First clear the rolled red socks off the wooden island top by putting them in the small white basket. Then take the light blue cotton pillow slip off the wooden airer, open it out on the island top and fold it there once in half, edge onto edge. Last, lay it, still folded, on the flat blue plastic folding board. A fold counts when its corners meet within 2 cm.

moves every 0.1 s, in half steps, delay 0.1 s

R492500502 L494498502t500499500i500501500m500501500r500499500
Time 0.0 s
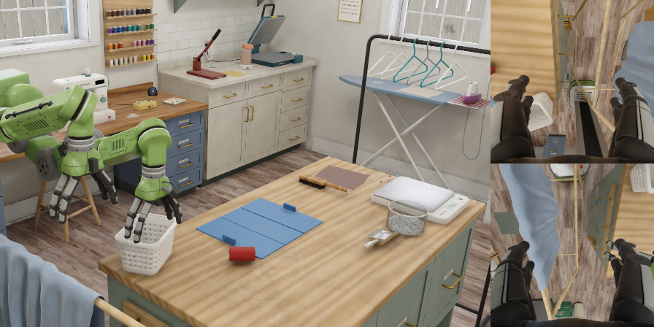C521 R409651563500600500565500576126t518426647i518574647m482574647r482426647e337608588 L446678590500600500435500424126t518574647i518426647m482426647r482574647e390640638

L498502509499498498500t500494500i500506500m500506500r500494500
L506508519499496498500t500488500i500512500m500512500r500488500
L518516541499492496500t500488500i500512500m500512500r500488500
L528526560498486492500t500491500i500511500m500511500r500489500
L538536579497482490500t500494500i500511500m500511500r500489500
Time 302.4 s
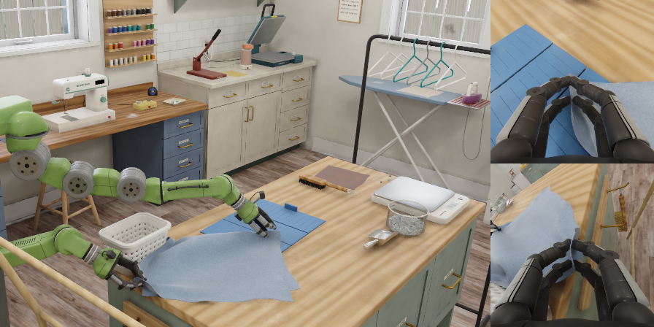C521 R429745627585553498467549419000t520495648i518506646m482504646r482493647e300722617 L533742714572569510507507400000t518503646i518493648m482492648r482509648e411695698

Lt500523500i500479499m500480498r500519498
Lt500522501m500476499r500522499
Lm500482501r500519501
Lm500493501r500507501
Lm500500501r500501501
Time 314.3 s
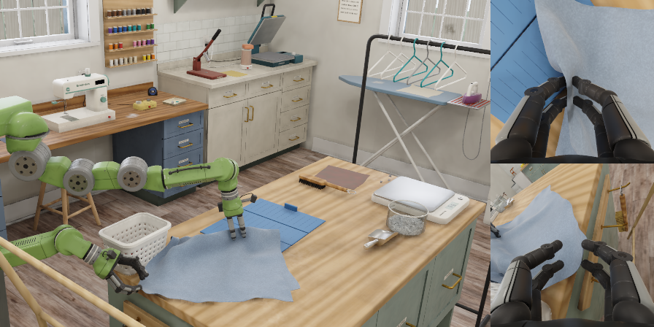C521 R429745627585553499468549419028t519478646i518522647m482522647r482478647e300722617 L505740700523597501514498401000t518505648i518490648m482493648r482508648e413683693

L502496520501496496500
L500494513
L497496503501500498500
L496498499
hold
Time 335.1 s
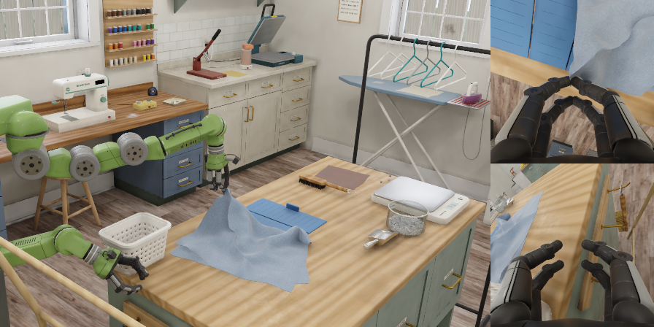C521 R429745627585553499468549419028t519478646i518522647m482522647r482478647e300722616 L486719750511599504461508408000t518505646i518492646m482497647r482506647e408671718

hold
hold
hold
hold
L496504501
L497514505501500498500
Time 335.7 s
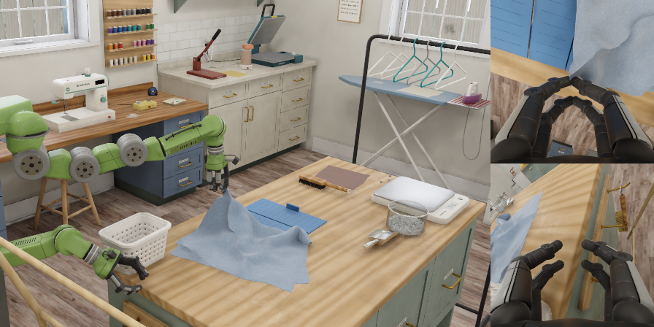C521 R429745627585553499468549419028t519478646i518522647m482522647r482478647e300722616 L486719750511599504461508408000t518505646i518492646m482497647r482506647e408671718

L501530512503498495500
L505544517502498493500
L506556521502498493500
L507562523503498491500
L506564521503496491500
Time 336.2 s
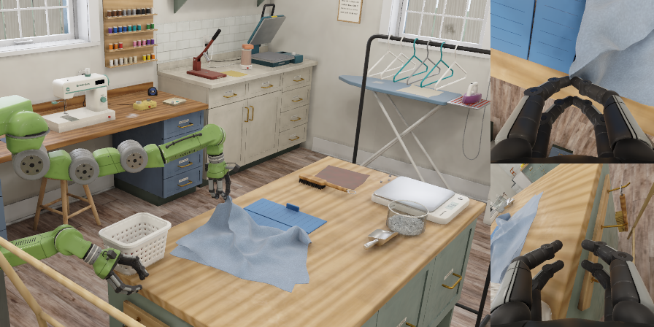C521 R429745627585553499468549419028t519478646i518522647m482522647r482478647e300722616 L488731754516599506463512408000t518505646i518492646m482497647r482506647e408680720

L506564519503496491500
L503556518503498491500
L500550515504498493500
L501536510
L500522506503500495500
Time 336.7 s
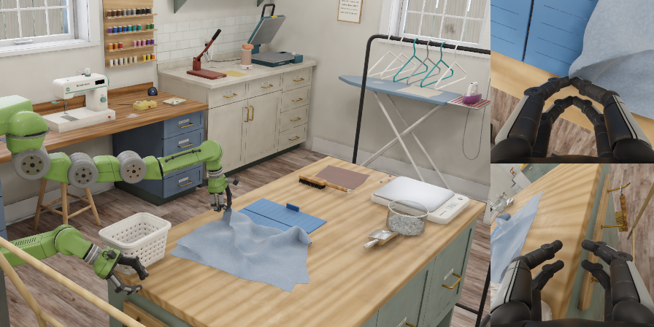C521 R429745627585553499468549419028t519478646i518522647m482522647r482478647e300722616 L490746759521597509466516407000t518505646i518492646m482497647r482506647e406689721

L497508503
hold
hold
hold
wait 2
L494498495499500502500
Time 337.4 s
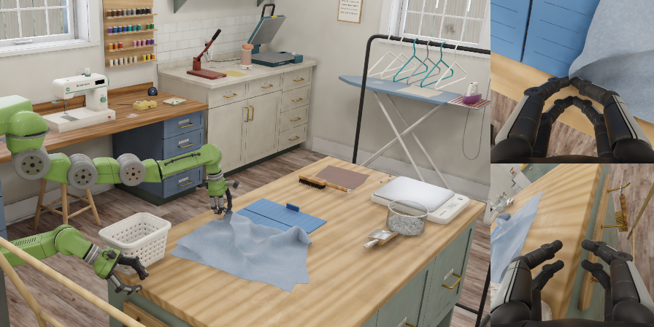C521 R429745627585553499468549419028t519478646i518522647m482522647r482478647e300722616 L491747759523597510466517408000t518505646i518492646m482497647r482506647e406691721

L491498490
L486496481498502507500
L482498474497502509500
L481496470495504510500
L478502467495504512500
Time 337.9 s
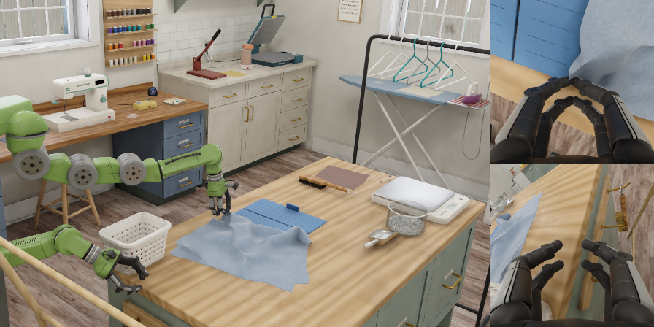C521 R429745627585553499468549419028t519478646i518522647m482522647r482478647e300722616 L488748755517598507464513408000t518505646i518492646m482497647r482506647e406690720

Re502498501 L480500466495504512500e505502490
L480498466495504510500e503508489
Re504504501 L480498466497504509500
L480498466498504507500
L480502466498504507500
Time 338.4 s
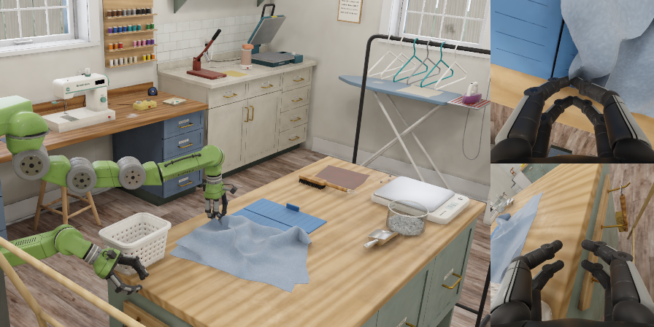C521 R429745627585553499468549419028t519478646i518522647m482522647r482478647e300722616 L484748746509600503459507409000t518504646i518492646m482497647r482506647e406694716

L483498472498504507500
L486496479
L490498486497502503500
hold
hold
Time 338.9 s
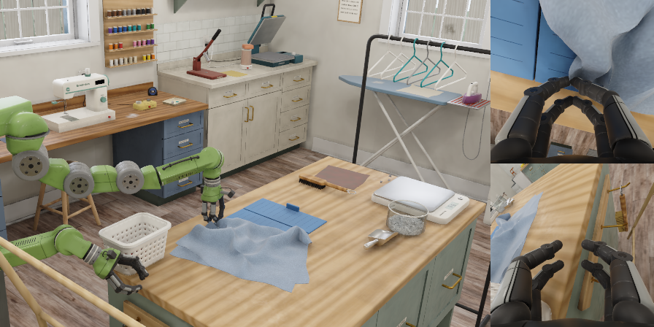C521 R429745627585553499468549419028t519478646i518522647m482522647r482478647e300722616 L481748742505600502457504410000t518504646i518492646m482497647r482506647e406695714

hold
hold
L499496502501500498500
L505494509503498495500
L512490519504498493500
L519488528505496488500
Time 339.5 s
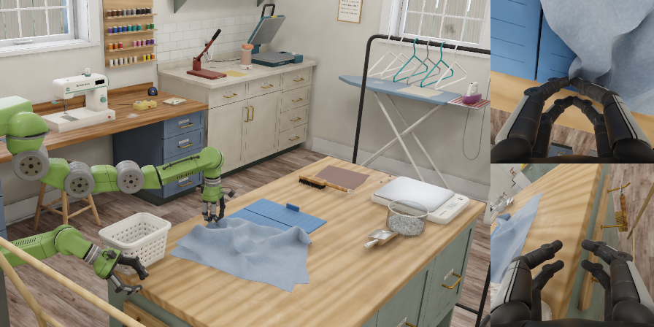C521 R429745627585553499468549419028t519478646i518522647m482522647r482478647e300722616 L483748743507600503458505410000t518504646i518492646m482497647r482506647e406694715

L525486534506496484500
L530486537506496484500
L532486538507496481500
L532488537508496479500
L532492532508498479500
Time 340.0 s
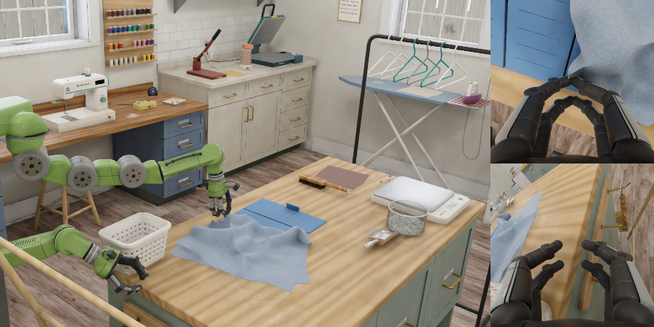C521 R429745627585553499468549419028t519478646i518522647m482522647r482478647e300722616 L491745752520598508462515409000t518505646i518492646m482497647r482506647e407691718

L536494529510498476500
L538498529511498474500
L539502526512498471500
L541502526512498469500
L541504526512500469500
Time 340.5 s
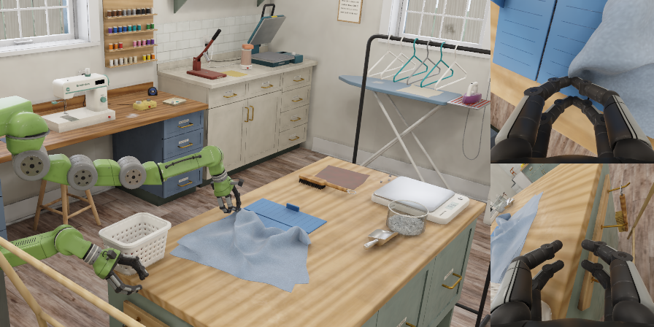C521 R429745627585553499468549419028t519478646i518522647m482522647r482478647e300722616 L502745760540590516469530410000t518505646i518492646m482497647r482506647e406695719

L538502524512500471500i500544465
L533502521511498474500
L523500516509498481500
L514500511507500488500
hold
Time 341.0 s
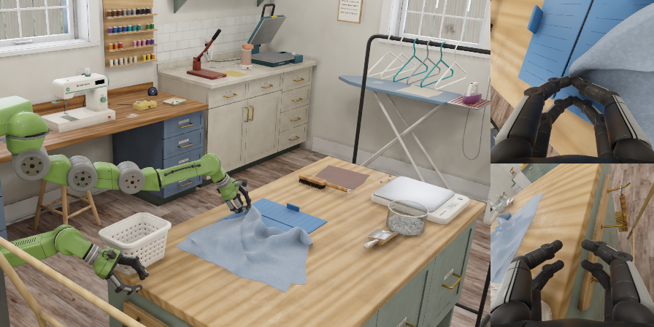C521 R429745627585553499468549419028t519478646i518522647m482522647r482478647e300722616 L512746766557579524477543413000t518505646i518492646m482497647r482506647e405698720

hold
hold
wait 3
Lt500473482i500540471m500541466r500460469
Lt500492493i500519488m500518486r500481487
Lt500514500i500491499m500487498r500510498
